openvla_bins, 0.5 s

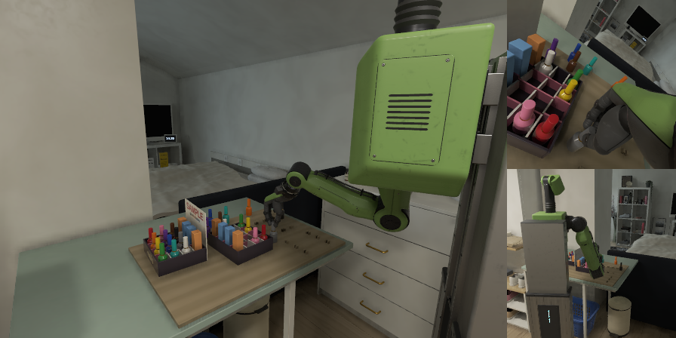R 72 193 980, 0 98 22, -57 -18 80, 7, tips 15 36 124, 23 58 125, 6 59 125, -10 40 64. Base. Camera 1310, 0 -98 -22

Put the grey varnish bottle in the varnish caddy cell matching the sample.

114 103 120 133 118 125 0 128 129 128 128 128 128 128 127 128 128 128 124 128 128 128
